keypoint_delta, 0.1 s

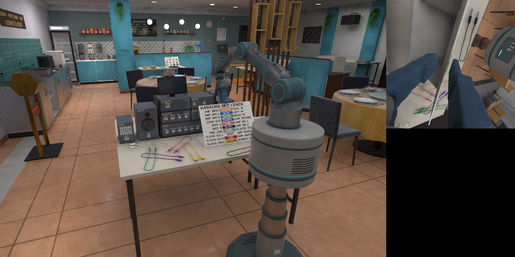R 234 435 1682, 16 86 -47, 28 -50 -82, 25. Base. Camera 1511, 0 36 93, 100 1 0

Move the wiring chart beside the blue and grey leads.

R503518492500501501500501501
